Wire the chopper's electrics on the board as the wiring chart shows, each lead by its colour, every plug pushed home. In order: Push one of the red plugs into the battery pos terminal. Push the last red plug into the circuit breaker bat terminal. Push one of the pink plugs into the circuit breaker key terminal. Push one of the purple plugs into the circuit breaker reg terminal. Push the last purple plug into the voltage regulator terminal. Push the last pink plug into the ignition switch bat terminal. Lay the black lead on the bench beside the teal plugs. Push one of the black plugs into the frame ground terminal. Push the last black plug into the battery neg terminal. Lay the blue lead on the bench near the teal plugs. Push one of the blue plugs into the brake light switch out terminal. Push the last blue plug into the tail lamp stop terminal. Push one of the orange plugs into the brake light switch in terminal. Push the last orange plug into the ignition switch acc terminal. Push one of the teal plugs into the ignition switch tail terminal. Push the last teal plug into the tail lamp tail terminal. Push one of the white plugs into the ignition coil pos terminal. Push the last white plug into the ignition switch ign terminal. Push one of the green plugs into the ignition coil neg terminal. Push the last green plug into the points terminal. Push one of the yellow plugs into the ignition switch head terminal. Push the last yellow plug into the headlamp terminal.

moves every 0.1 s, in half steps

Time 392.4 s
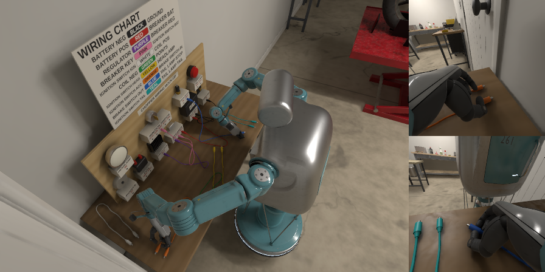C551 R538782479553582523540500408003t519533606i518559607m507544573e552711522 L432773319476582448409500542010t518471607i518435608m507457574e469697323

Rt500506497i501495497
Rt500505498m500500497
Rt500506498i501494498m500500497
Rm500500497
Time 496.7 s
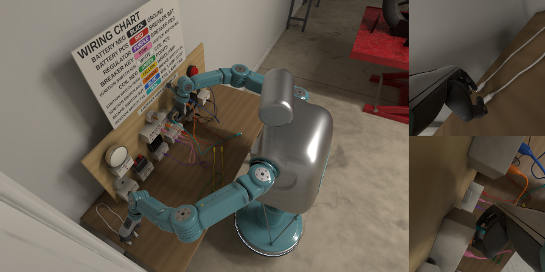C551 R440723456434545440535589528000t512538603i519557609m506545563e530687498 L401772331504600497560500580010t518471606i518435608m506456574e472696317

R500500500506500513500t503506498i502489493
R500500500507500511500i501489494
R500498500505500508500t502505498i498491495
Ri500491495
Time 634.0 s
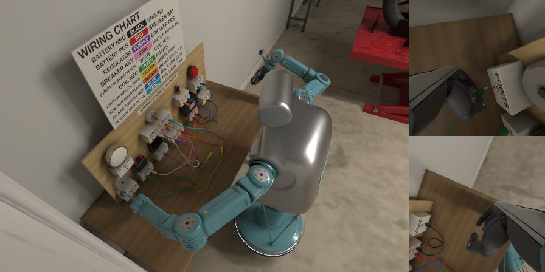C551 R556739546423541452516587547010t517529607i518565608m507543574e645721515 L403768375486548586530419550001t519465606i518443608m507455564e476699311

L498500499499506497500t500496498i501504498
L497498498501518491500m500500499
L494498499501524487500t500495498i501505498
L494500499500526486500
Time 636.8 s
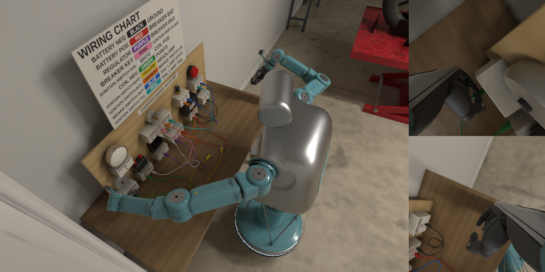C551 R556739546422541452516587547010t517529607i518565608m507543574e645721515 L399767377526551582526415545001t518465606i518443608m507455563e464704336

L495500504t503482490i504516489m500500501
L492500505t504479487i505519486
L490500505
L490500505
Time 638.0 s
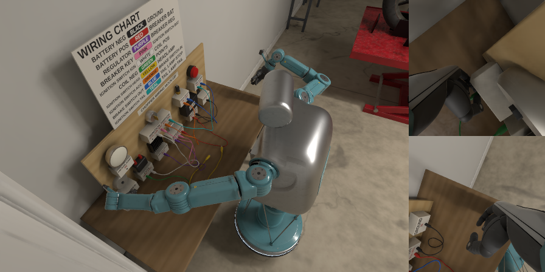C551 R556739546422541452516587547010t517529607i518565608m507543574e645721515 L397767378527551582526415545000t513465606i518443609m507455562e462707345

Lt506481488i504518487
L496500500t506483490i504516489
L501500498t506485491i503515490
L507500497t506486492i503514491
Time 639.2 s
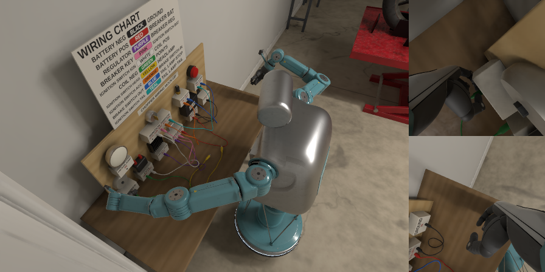C551 R556739546423541452516587547010t517529607i518565608m507543574e645721515 L398767378526551582526415545000t517464606i524443609m507455562e463705339

hold
hold
Lt501492496i497511493
Lt500497499i498504498
Lt500501500i501500500
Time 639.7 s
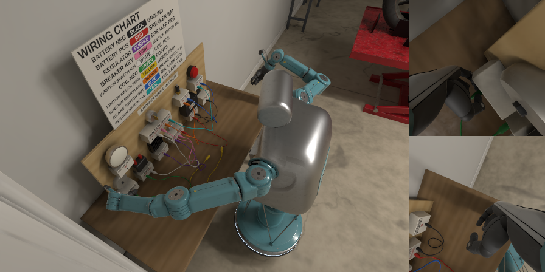C551 R556739546423541452516587547010t517529607i518565608m507543574e645721515 L398767378526551582526415545001t517464606i523443609m507455562e463705339

Lt500502500i501499500
Lt500502500i501498500
Lt500503500i500498500
L500500500t500505500i499494499m500501503
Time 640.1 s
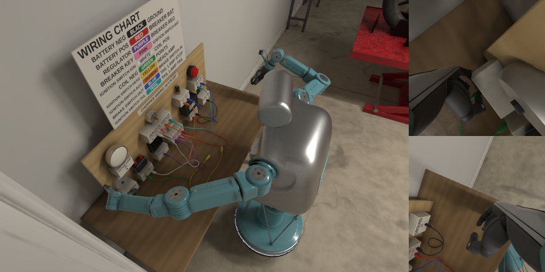C551 R556739546422541452516587547010t517529607i518565608m507543574e645721515 L398767378526551582526415545005t517467606i524440610m507455563e463705339

Lt501505501i497492498m500501506
Lt501503500i496495499
Li496499500m500500506
L499500497i498501500m500500506
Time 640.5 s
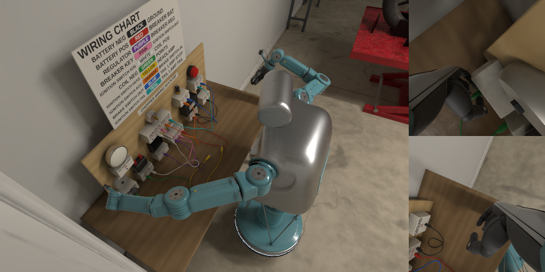C551 R556739546422541452516587547010t517529607i518565608m507543574e645721515 L398767378526551582526415545011t518471606i520434608m507456570e463705339

L501496484i498501499
L502490471i498501499m500500503
L508478460499504502500
L520466461498510503500
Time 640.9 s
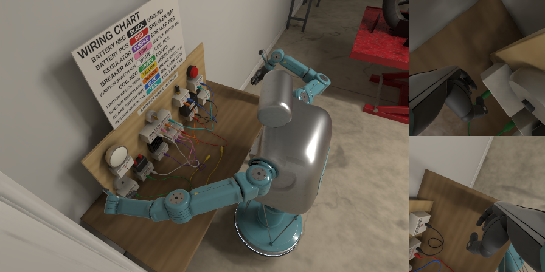C551 R556739546423541452516587547010t517529607i518565608m507543574e645721515 L399763371527552581528415545011t518471606i518435607m507456574e464703335

L542460470495520504500
L563460483494528506500
L575462497494530506500
L580462507494528506500
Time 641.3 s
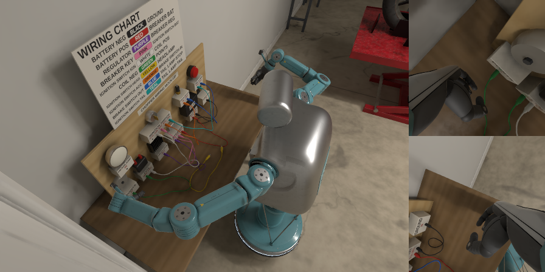C551 R556739546422541452516587547010t517529607i518565608m507543574e645721515 L413755368539557572540419542011t518471606i518435607m507456574e471696319

L585466515494526506500
L585470518495526504500
L584472524495528504500
L583474530495528504500
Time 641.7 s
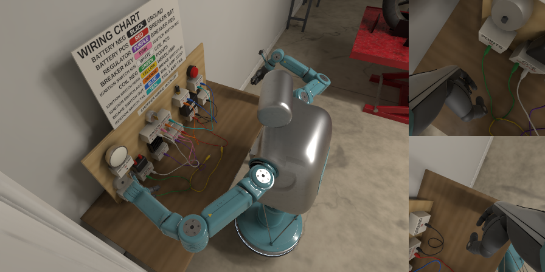C551 R556739546422541452516587547010t517529607i518565608m507543574e645721515 L429750371548561563550422538011t518471606i518435607m507456574e478694308

L583478533494528506500
L582482535494530506500
L582486542496528507500e507490493
L583490549497524508500
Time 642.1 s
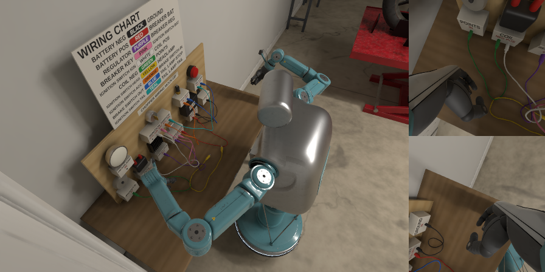C551 R556739546423541452516587547010t517529607i518565608m507543574e645720515 L449746380556567548562427529011t518471606i518435607m507456574e482693305

L582492553500522507500
L579494551500522507500
L574494551500522507500
L570494551500520507500
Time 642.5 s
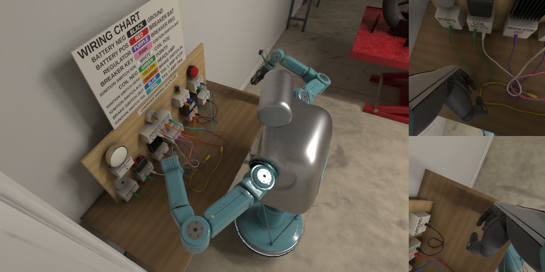C551 R556739546423541452516587547010t517529607i518565608m507543574e645720515 L466745391559571538571432518011t518471606i518435607m507456574e480692307

Re499500502 L568494554500520507500e479478530
L568494557500522507500
L570494558501522510500
L573494557501524510500
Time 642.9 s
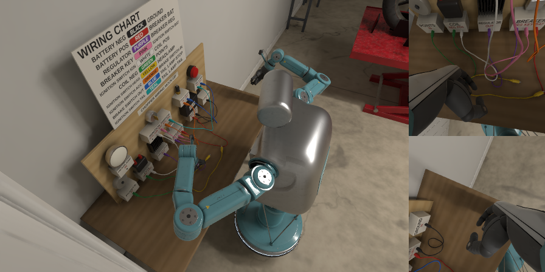C551 R556739546423541452517587547010t517529607i518565608m507543574e645720515 L480744402559575529577437507011t518471606i518435607m507456574e475687315

L568496557501526510500
L557498557502528513500e471468574
L537504554503528518500
L518512551503526521500
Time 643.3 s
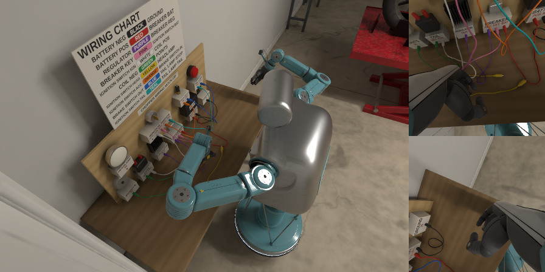C551 R556739546423541452516587547010t517529607i518565608m507543574e645720515 L491744414555582518584446490011t518471606i518435607m507456574e468681330

L506524551505524522500
L498532553504524524500
L493540552506524525500
L491544553506524525500e488508565
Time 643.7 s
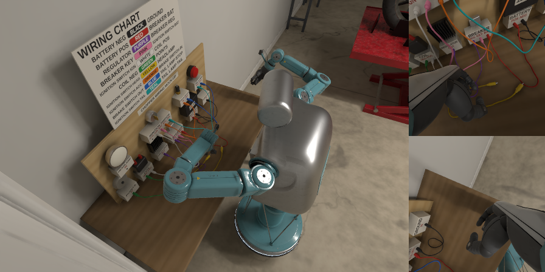C551 R556739546423541452517587547010t517529607i518565608m507543574e645720515 L490752424543590512588462473011t518471606i518435607m507456574e464681344

Re497506501 L487546548506524525500
L482546541506524525500
L484548530507520526500
L488546519512516526500
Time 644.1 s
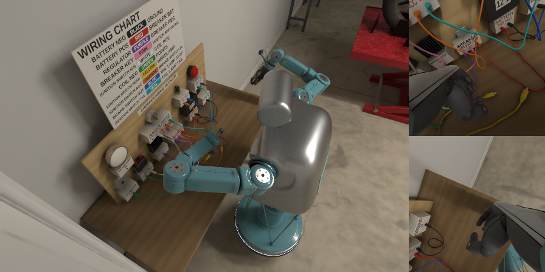C551 R556739546422541452516587547010t517529607i518565608m507543574e644721515 L486762432527596510588480457011t518471606i518435607m507456574e462685355

L495544511513512525500
L500542507514510523500
L500536507512506519500
L498526503509504515500
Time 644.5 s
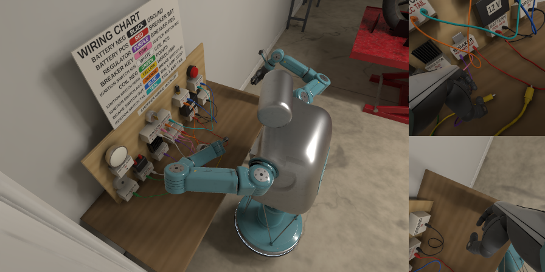C551 R556739546423541452516587547010t517529607i518565608m507543574e644721515 L485770434513598517587497450011t518471606i518435607m507456574e461693358

L499514502
hold
hold
hold
L502504501502502501500e501498503
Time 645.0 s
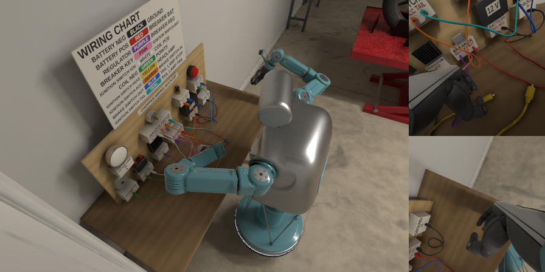C551 R556739546423541452516587547010t517529607i518565608m507543574e645721515 L485771435511598518586500450011t518471606i518435607m507456574e461696359

L502510504503502499500
L504516505504504498500
L504520505504506498500
L503524502504506498500
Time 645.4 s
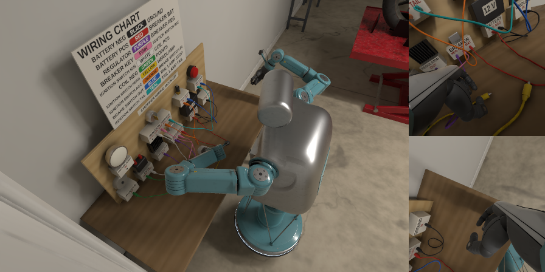C551 R556739546423541452516587547010t517529607i518565608m507543574e645720515 L486775436513597520585500447011t518471606i518435607m507456574e461698359

L502526501505506496500
L503526499
L501524498
L500520500
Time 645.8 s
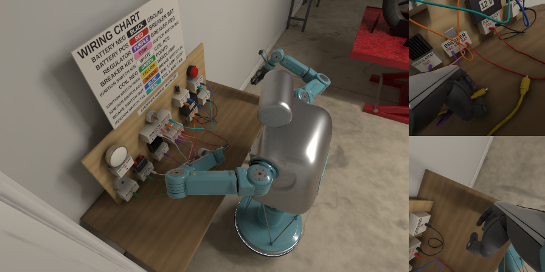C551 R556739546423541452516587547010t517529607i518565608m507543574e645720515 L486780435515597522583500445011t518471606i518435607m507456574e461702358

L499514502
L500508500
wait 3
Lt500499500i500501500
Lt500495500i501505500
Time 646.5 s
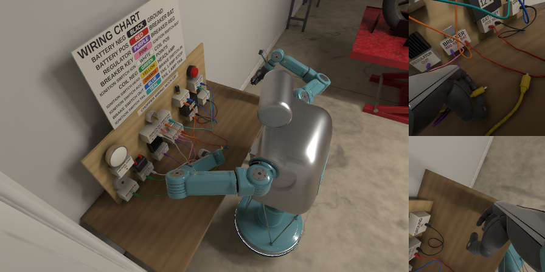C551 R556739546422541452516587547010t517529607i518565608m507543574e645720515 L486782436515596522583500445010t518471606i518435607m507456574e461704358

hold
Li501505500
Lt500498500i500505500
Li500505500
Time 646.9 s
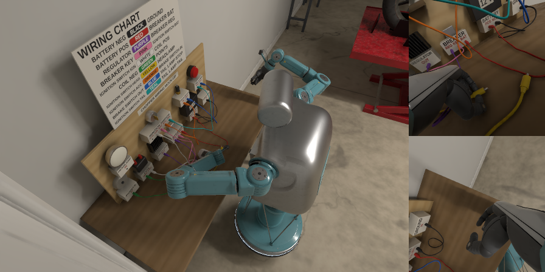C551 R556739546422541452516587547010t517529607i518565608m507543574e645720515 L486782436515596522583500445003t518466606i518441608m507456574e461704358

Lt500502500i500500499
L500500500t500499498i500502498m500500498
Lt501495497i501504497m500500497
Lt501494497i501505498m500500497
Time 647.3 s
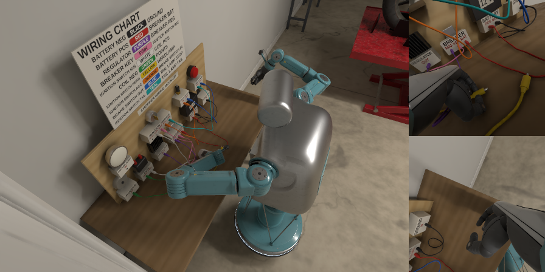C551 R556739546423541452516587547010t517529607i518565608m507543574e645720515 L486782436515596522583500445002t518466605i519443607m507456572e461703358

Lt501494498i501506498m500500497
Lm500500497
Lt500494498i501506498m500500497
Lt500493497i501507497m500500497
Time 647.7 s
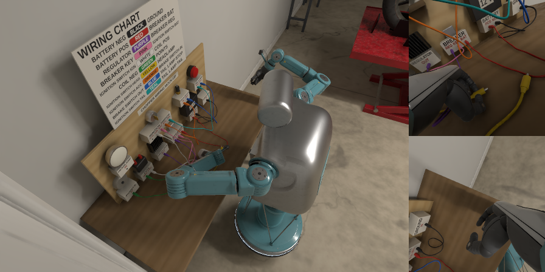C551 R556739546422541452516587547010t517529607i518565608m507543574e645720515 L486782436515596522583500445001t518466606i519443607m507456569e461703358

Lm500500497
hold
Lm500500497
hold
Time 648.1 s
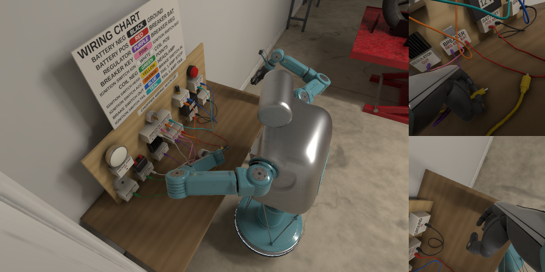C551 R556739546422541452516587547010t517529607i518565608m507543574e645720515 L486781436515596522583500445001t518466606i519444608m507456565e461703358

hold
L504488498m500499498
L510476495
L517468492495496492500
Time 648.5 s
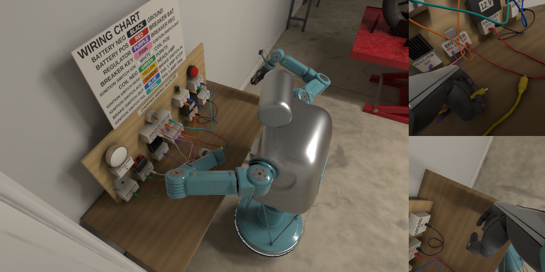C551 R556739546423541452516587547010t517529607i518565608m507543574e645720515 L488778435515596522584499445001t518465606i519444608m507455562e461702357

L521464492491492485500
L527466491487490480500
L530468490484488476500e500460514
L529470487483486475500
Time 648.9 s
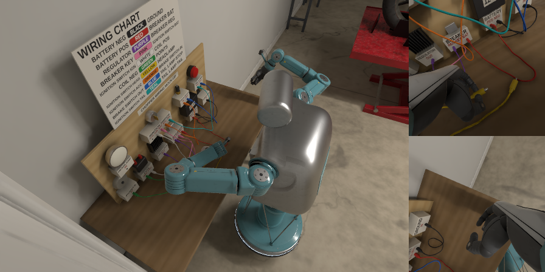C551 R556739546422541452516587547010t517529607i518565608m507543574e644721515 L494771432529595514586481453001t517465606i519444608m507455562e461695359

L526470488483486475500
L520468487485484474500
L513466482488480474500
L501458472491478476500
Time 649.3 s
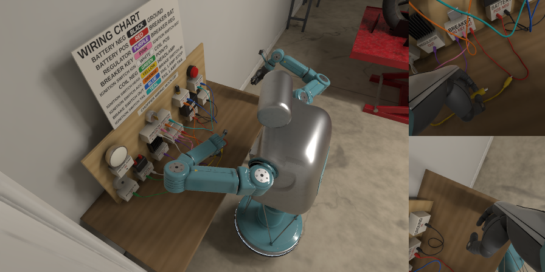C551 R556739546422541452516587547010t517529607i518565608m507543574e644721515 L498764429544589510586461468001t517465606i519444608m507455562e461689358

L491452461495476478500
L479450447497474479500e513474414
L472452435497474479500
L469454433497474479500
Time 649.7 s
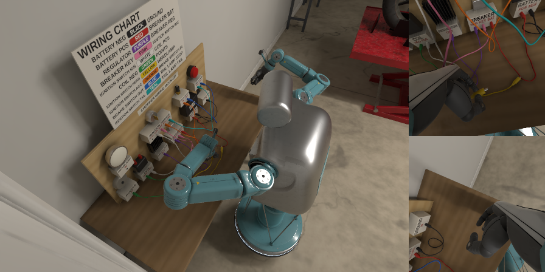C551 R556739546422541452516587547010t517529607i518565608m507543574e644721515 L494753417555582518584447485001t517465606i519444608m507455562e464684340

L467454435496476481500
L465454438494476480500
L465452443495474478500
L470452453497474479500
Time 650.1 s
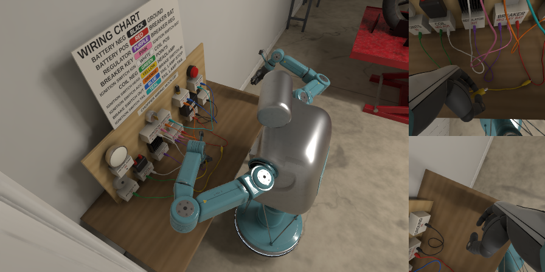C551 R556739546422541452516587547010t517529607i518565608m507543574e644721515 L487743405563573527576435502001t517465606i519444608m507455562e471685321

L473454464498472485500e529496454
L467456477497470489500
L457456490501468491500
L450456502501468494500
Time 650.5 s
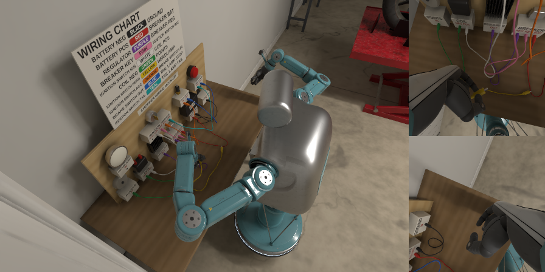C551 R556739546423541452516587547010t517529607i518565608m507543574e644721515 L479733401561568541568429518001t517465606i519444608m507455562e476685313

L443456509500468496500
L437460517500468496500
L433466524503466495500
L436478526503466495500
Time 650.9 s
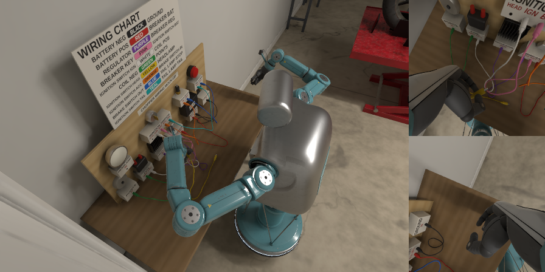C551 R556739546422541452516587547010t517529607i518565608m507543574e644721515 L465725406551565556559426532001t517465606i519444608m507455562e475682316

L441490527500466496500e488482528
L445498527498466496500
L450500528498466499500
L452504529497466498500
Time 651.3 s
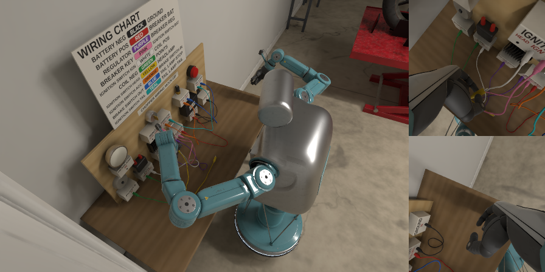C551 R556739546423541452516587547010t517529607i518565608m507543574e645720515 L454724412538564566547425546001t517465606i519444608m507455562e472679322

L450502530497466498500
L447502533497466498500
L442500532498468499500
L439500533498474499500e488484549
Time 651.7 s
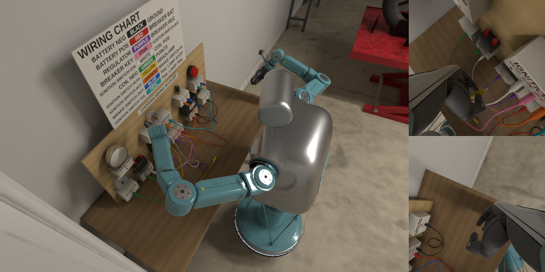C551 R556739546423541452517587547010t517529607i518565608m507543574e645720515 L441725419523565572533425557001t517465606i519444608m507455562e469678331

L442498532498482499500
L454498528
L468498518
L483500508
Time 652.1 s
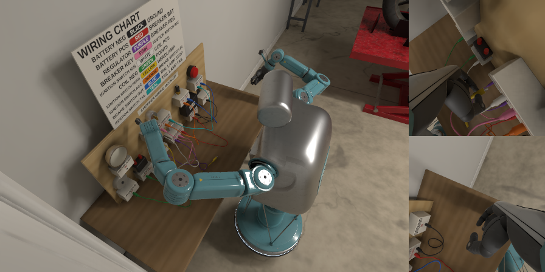C551 R556739546422541452516587547010t517529607i518565608m507543574e644721515 L432724424520566573529425560001t517465606i519444608m507455562e466676341

hold
hold
L500500500500498500500
hold
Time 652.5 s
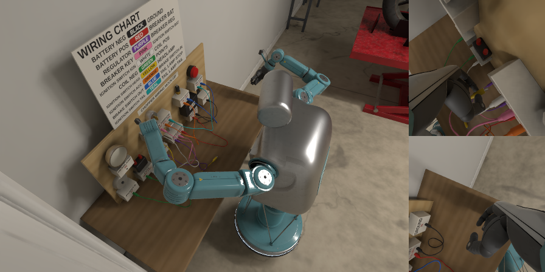C551 R556739546422541452516587547010t517529607i518565608m507543574e644721515 L432724424519566573529425560001t517465606i519444608m507455562e466676341

Lt501494498i501507496
Lt502492497i502508495
L496498502498498499500t502491496i502509494
L491498504498496496500i502510494
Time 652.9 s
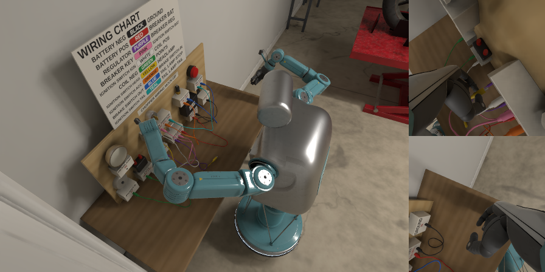C551 R556739546422541452516587547010t517529607i518565608m507543574e644721515 L432724424519566573528426560001t518465606i519444607m507455562e466676342

L490498505497494493500
L490498505497494493500
L490498505498492496500
L490498505498494496500
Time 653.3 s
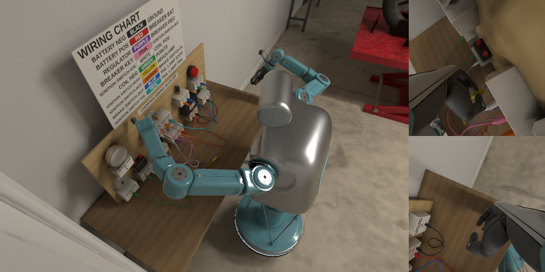C551 R556739546423541452516587547010t517529607i518565608m507543574e644721515 L429724426518567572522426563001t518465606i519444607m507455562e466676345

L490498505498496496500
L490500505
L491500506
L491500504
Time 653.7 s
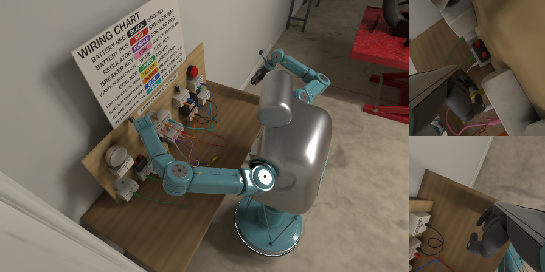C551 R556739546422541452516587547010t517529607i518565608m507543574e644721515 L427723427518567572520426564001t518465606i519444607m507455562e465676348

hold
hold
hold
L493500503t503485493i503514491m500500501
L491500504t503481489i504518487
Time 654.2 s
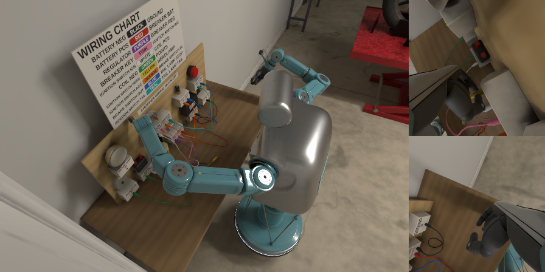C551 R556739546422541452516587547010t517529607i518565608m507543574e644721515 L427723427518567572520426564001t517465606i519444607m507455562e465676349

L488500504t503480489
L488500504t504480488i504519486
L487502506
L486502508
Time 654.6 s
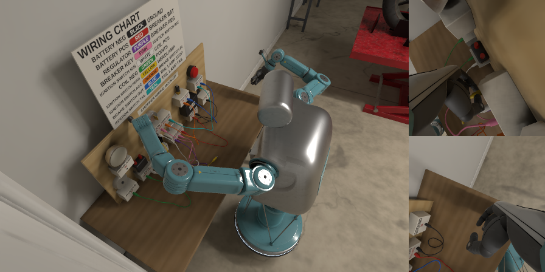C551 R556739546422541452516587547010t517529607i518565608m507543574e644721515 L426723427518567572520426564000t516464606i519444608m507455563e465676350

L486500508
L487500506
hold
L487500506
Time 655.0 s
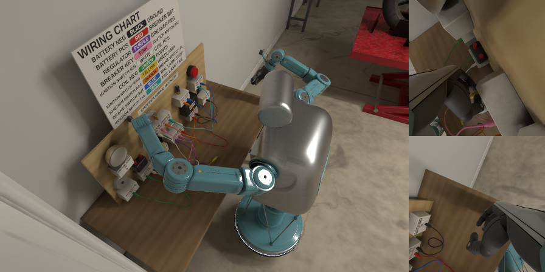C551 R556739546422541452516587547010t517529607i518565608m507543574e644721515 L425723428518567572520426564000t515464606i519444608m507455563e465676351

hold
hold
L492500502t505482489i504518488m500500499
L496500500t505484491i503516490
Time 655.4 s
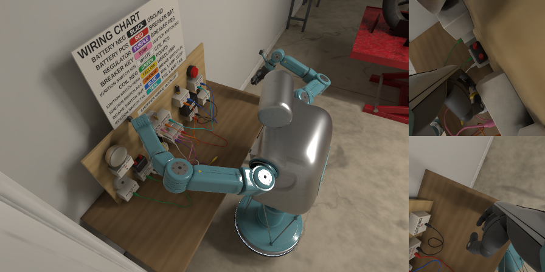C551 R556739546422541452516587547010t517529607i518565608m507543574e644721515 L425724428518567572520426564000t515464606i519444608m507455563e465676351

L499500497t504486492i503515491
L505500496t504487493i503514492
Lt504488493i503513492
Lt503488494i503512493
